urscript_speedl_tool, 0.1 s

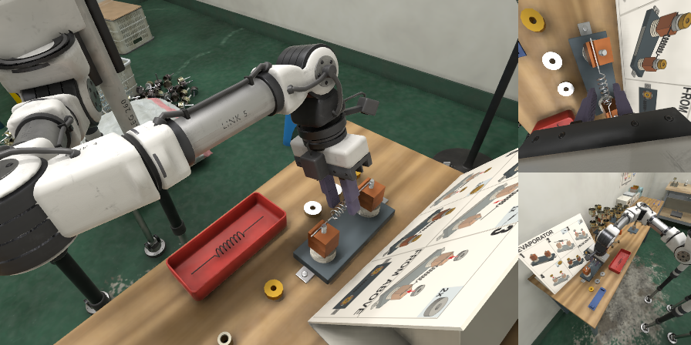R 91 446 372, 23 94 -23, 65 -33 -68, 30. Camera 527, -7 70 71, 99 10 0

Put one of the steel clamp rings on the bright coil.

speedl(in_tool([-0.003, 0.000, -0.080, 0.00, 0.00, 0.00]), a=5)
rq_move(184)
